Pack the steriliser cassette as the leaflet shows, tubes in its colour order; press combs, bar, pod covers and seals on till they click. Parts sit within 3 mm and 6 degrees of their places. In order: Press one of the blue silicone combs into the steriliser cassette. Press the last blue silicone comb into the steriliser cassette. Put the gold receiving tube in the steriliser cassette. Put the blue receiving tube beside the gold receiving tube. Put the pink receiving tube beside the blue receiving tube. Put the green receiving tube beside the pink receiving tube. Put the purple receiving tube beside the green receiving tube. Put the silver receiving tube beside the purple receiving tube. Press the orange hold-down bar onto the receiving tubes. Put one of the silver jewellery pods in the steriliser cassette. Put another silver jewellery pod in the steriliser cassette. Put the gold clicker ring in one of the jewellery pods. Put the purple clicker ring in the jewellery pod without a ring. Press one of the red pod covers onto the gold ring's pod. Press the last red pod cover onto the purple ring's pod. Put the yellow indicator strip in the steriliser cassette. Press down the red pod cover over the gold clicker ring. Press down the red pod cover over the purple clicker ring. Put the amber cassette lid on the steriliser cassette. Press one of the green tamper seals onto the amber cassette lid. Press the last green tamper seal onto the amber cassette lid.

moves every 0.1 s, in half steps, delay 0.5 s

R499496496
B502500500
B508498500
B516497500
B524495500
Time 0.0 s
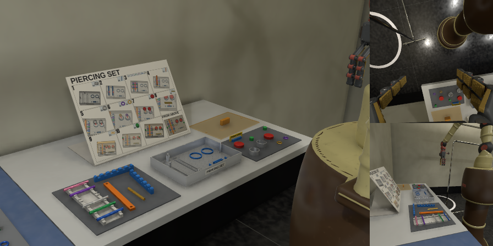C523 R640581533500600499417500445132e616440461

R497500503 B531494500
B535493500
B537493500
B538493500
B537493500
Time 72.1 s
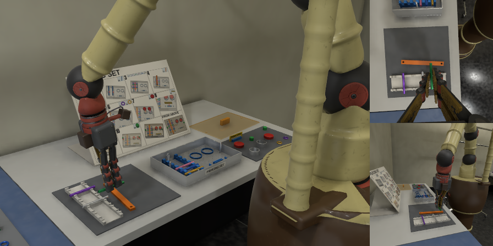C523 R457633479516598508565496425007e515485461

R566498579496500493500
R568496579494498494500
R567496577494498494500
R561500573496500493500
R555506564496500493500
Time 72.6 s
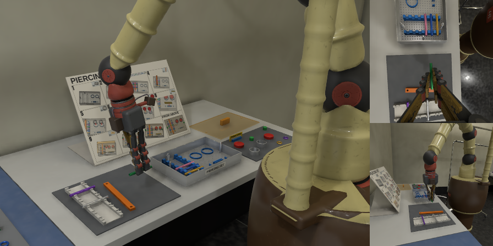C523 R476633502522598500565485426007e521483475

R547510554496498493500
R538514546
R528514533499498496500
R519514519
R509510508
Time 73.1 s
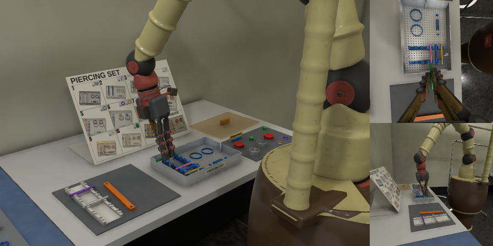C523 R493633522527596494564477427007e527485488

R504506501
R504502499
hold
hold
hold
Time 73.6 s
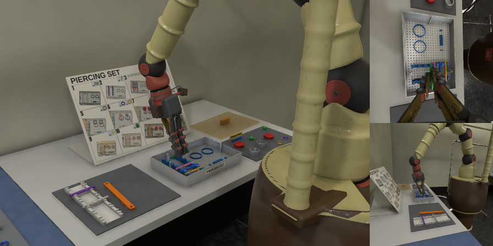C523 R499637530530595492565473429007e527488494

hold
R502496499
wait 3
R502502499
R502506499
R502512499
R502516499
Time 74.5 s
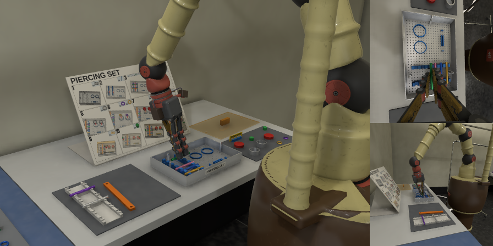C523 R499638530530595492565474428007e527489494

R502514499
R502510499
R504506499
R504502499
hold
R502498499
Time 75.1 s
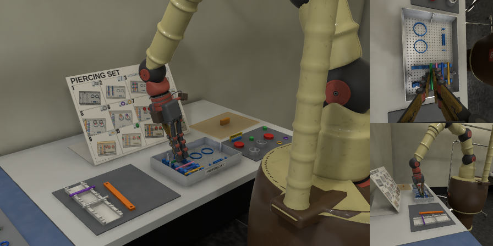C523 R499642530530595492565473428007e525491496

hold
hold
R503496501500502500504
hold
hold
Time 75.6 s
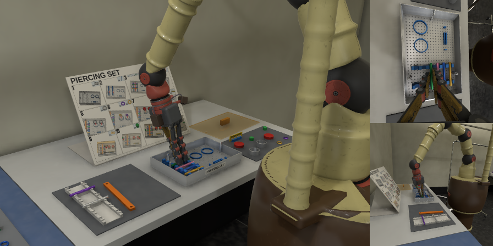C523 R499644530530595492565474428007e525492496

hold
hold
hold
hold
hold
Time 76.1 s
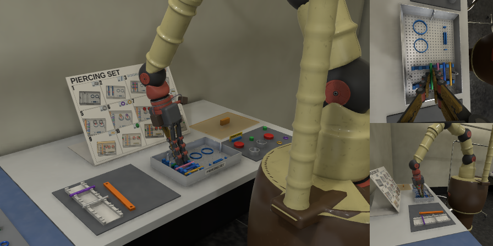C523 R499644530530595492564473428007e525492496

R504490499
R503482497
R499468496
R491458492503500501503
R474454483503500503500
R457462470503500503500
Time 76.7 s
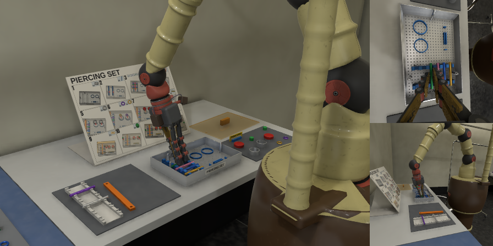C523 R499643530530595492564473428011e525492496

R440476458505500503500
R428488452506500504500
R421496450506500506500
R420498448507500508500
R422496448505500509500
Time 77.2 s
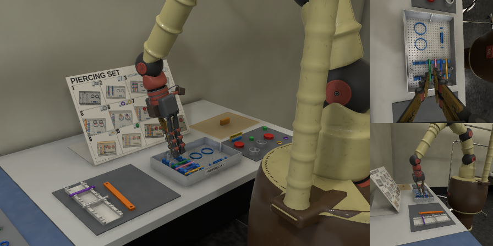C523 R493634526529596494565476427011e526486490

R422496448505500509500
R423498450506500506500
R420496448506500506500
R420496448505502509500
R422496448505502509500
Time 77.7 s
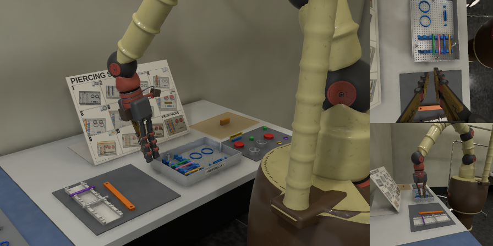C523 R470633512523597501566485426014e518487480

R427500450506500506500
R431502455506500506500
R439506461504500507500
R449508466502500508500
R465508476502500506500
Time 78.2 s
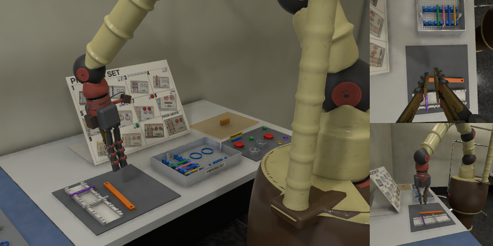C523 R447633498518598507566493425014e509492471

R478508484501500504500
R491506492
R499504496501500502500
R502500499
hold
